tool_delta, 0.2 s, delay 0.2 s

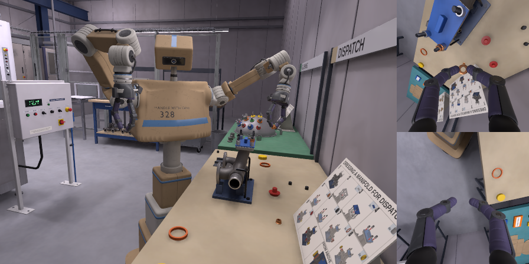R -253 171 819, 0 100 0, 84 0 -54, 24, tips 0 -20 145, 0 20 146. L 341 185 1038, -24 94 -24, 87 31 39, 13, tips 0 15 146, 0 -14 147. Base. Camera 523, 1 22 98, 100 -4 0

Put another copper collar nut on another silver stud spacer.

R500500500500500500501t500500500i500500500 L519447492508516419487t500494498i500508497 B500500500
